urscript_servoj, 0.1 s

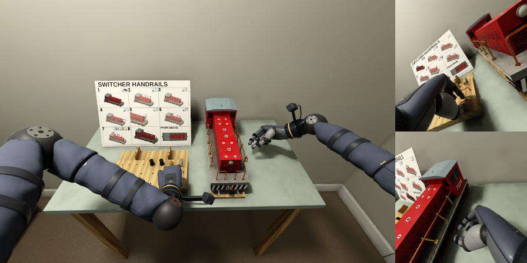R joints 62 51 -67 69 -62 56 -165, 615 -240 888, -30 75 -59, 95 14 -29, 4, tips 15 32 125, 16 60 125, 6 43 74, -10 40 66, -21 39 59. L joints 86 21 -123 124 13 -97 127, 480 62 843, 40 1 -92, -91 -12 -40, 2, tips 15 -34 124, 16 -59 126, 6 -44 75, -10 -41 66, -22 -39 60. Torso joints 655. Base. Camera 135 -2 1375, 76 -2 -65, -2 -100 0
servoj([1.0858, 0.8939, -1.1725, 1.1986, -1.0810, 0.9803, -2.8751]) # right
rq_move(243) # right
set_thumb([0.015, 0.032, 0.125]) # right
set_index([0.016, 0.060, 0.125]) # right
set_middle([0.006, 0.043, 0.074]) # right
set_ring([-0.010, 0.040, 0.066]) # right
set_little([-0.021, 0.039, 0.059]) # right
servoj([1.4951, 0.3722, -2.1482, 2.1696, 0.2213, -1.6915, 2.2216]) # left
rq_move(249) # left
set_thumb([0.015, -0.034, 0.124]) # left
set_index([0.016, -0.059, 0.126]) # left
set_middle([0.006, -0.044, 0.075]) # left
set_ring([-0.010, -0.041, 0.066]) # left
set_little([-0.022, -0.039, 0.060]) # left
set_torso([0.655])
set_base([0.000, 0.000, 0.0000])

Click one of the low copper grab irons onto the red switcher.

set_thumb([0.015, 0.032, 0.124]) # right
set_index([0.015, 0.060, 0.125]) # right
set_middle([0.006, 0.044, 0.074]) # right
set_ring([-0.010, 0.040, 0.067]) # right
servoj([1.4918, 0.3718, -2.1497, 2.1634, 0.2174, -1.6870, 2.2222]) # left
set_thumb([0.015, -0.034, 0.125]) # left
set_index([0.016, -0.060, 0.126]) # left
set_little([-0.021, -0.039, 0.060]) # left
set_base([0.000, 0.000, -0.0001])
